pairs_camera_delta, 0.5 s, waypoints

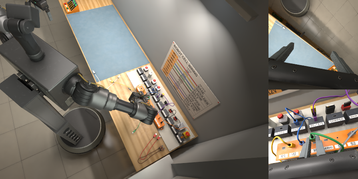R 119 73 1401, 56 4 82, 45 82 -35, 15. L -639 -534 1135, -11 44 89, -80 -57 18, 110. Base. Camera 1360, 11 -44 -89

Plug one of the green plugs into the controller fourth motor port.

R: position x=-2 y=+3 z=+4 rotation rx=+0.4 ry=+0.6 rz=-0.2 grip=-14 | L: position x=+0 y=+0 z=+0 | base forward=+0 left=+0 turn_left=+0.0
